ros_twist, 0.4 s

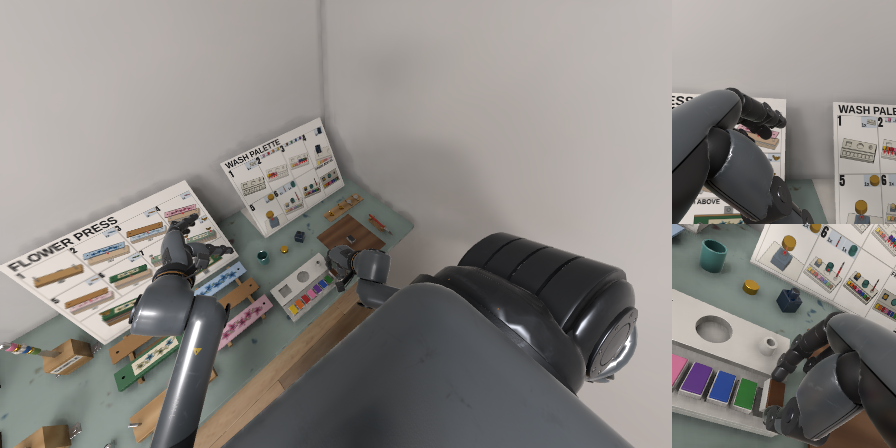R 373 -254 849, 7 13 -99, 99 -14 5, 13, tips 16 26 123, 25 65 124, 6 45 64, -14 42 57. L 549 -7 1073, 42 -64 -65, -91 -29 -30, 96, tips 17 13 122, 29 -106 123, 6 -107 125, -18 -107 121. Base. Camera 109 -47 1535, 48 -38 -79, -62 -78 0

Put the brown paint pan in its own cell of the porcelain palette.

right_twist: {linear: {x: 0.002, y: 0.002, z: -0.011}, angular: {x: -0.02, y: 0.01, z: -0.02}}
right_gripper: {position: 0.000}
right_thumb: {thumb_x: 0.000, thumb_y: 0.000, thumb_z: 0.000}
right_index: {index_x: 0.000, index_y: 0.000, index_z: 0.000}
right_middle: {middle_x: 0.000, middle_y: 0.000, middle_z: 0.000}
right_ring: {ring_x: 0.000, ring_y: 0.000, ring_z: 0.000}
left_twist: {linear: {x: 0.000, y: 0.000, z: 0.000}, angular: {x: 0.00, y: 0.00, z: 0.00}}
left_gripper: {position: 0.096}
left_thumb: {thumb_x: 0.000, thumb_y: 0.000, thumb_z: 0.000}
left_index: {index_x: 0.000, index_y: 0.000, index_z: 0.000}
left_middle: {middle_x: 0.000, middle_y: 0.000, middle_z: 0.000}
left_ring: {ring_x: 0.000, ring_y: 0.000, ring_z: 0.000}
cmd_vel: {linear: {x: 0.000, y: 0.000}, angular: {z: 0.000}}
